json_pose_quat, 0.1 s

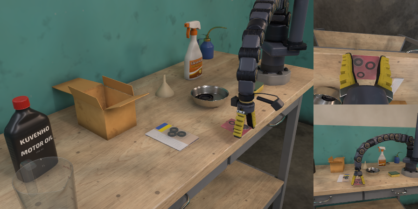R 269 506 48, -3 5 -100, 73 69 1, 56. Camera 542 1312 536, -1 -90 -44, -100 3 -4
{"arm": {"position": [0.269, 0.506, 0.048], "rotation": [0.024, -0.395, -0.918, -0.016], "gripper": 0.056}}

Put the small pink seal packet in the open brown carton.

{"arm": {"position": [0.292, 0.498, 0.065], "rotation": [0.011, -0.436, -0.899, -0.050], "gripper": 0.045}}
